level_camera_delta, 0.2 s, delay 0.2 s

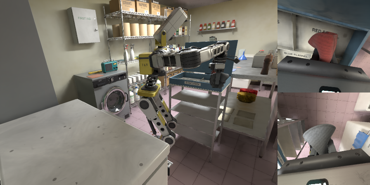R 476 267 839, -1 100 0, -42 0 -91, 22. L 759 372 1399, 5 100 5, 73 0 -68, 21. Base. Camera 1266, -2 34 94, 100 6 0

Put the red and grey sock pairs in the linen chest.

R500500500500500500497 L500530500500500500498 B500500500
